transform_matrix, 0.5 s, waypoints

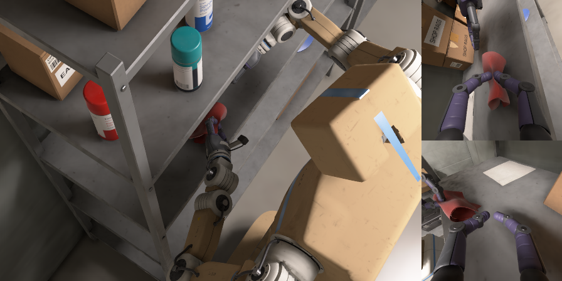R 493 -225 1014, 39 80 -46, 83 -52 -20, 6, tips 0 -12 146, 0 11 147. L 411 -101 1017, 54 -71 -46, -65 0 -76, 0, tips 0 10 144, 0 -6 143. Camera 8 523 2578, 23 -34 -91, -83 -56 0
right matrix: 0.400 0.829 0.391 0.493 0.300 -0.522 0.799 -0.225 0.866 -0.202 -0.457 1.014; gripper: 0.006; thumb: 0.000 -0.012 0.146; index: 0.000 0.011 0.147
left matrix: -0.535 -0.649 0.541 0.411 -0.709 -0.004 -0.705 -0.101 0.460 -0.761 -0.458 1.017; gripper: 0.000; thumb: 0.000 0.010 0.144; index: 0.000 -0.006 0.143

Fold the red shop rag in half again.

left matrix: -0.621 -0.511 0.594 0.374 -0.694 0.007 -0.720 -0.095 0.363 -0.860 -0.359 0.991; thumb: 0.000 -0.011 0.132; index: 0.000 0.023 0.125
